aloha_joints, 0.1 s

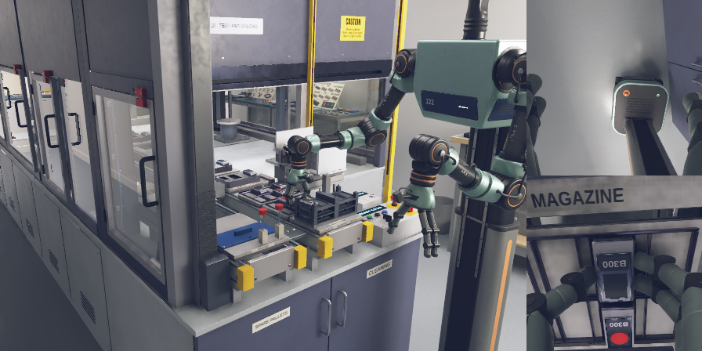R joints 0 32 89 32 -89 -15, 415 -426 183, 0 0 -100, 97 26 0, 31, tips 0 -24 145, 12 24 146, -12 24 146. L joints 2 -2 120 -3 -114 89, 428 230 310, 13 1 -99, 2 -100 0, 126, tips 0 75 145, 12 -74 147, -12 -74 147. Torso joints 931. Base. Camera 1184 1062 798, -37 -88 -29, -92 39 0
[0.039, -0.043, 2.090, -0.053, -1.997, 1.560, 1.00, 0.000, 0.075, 0.145, 0.012, -0.074, 0.147, -0.012, -0.074, 0.147, -0.009, 0.560, 1.562, 0.559, -1.551, -0.267, 0.25, 0.000, -0.024, 0.145, 0.012, 0.024, 0.146, -0.012, 0.024, 0.146, 0.931, 0.000, 0.000, 0.000]

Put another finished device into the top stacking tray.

[0.038, -0.043, 2.091, -0.053, -1.997, 1.560, 1.00, 0.000, 0.075, 0.145, 0.012, -0.074, 0.147, -0.012, -0.074, 0.147, -0.020, 0.594, 1.619, 0.594, -1.588, -0.236, 0.13, 0.000, -0.007, 0.140, 0.012, 0.012, 0.143, -0.012, 0.012, 0.143, 0.931, 0.000, 0.000, 0.000]
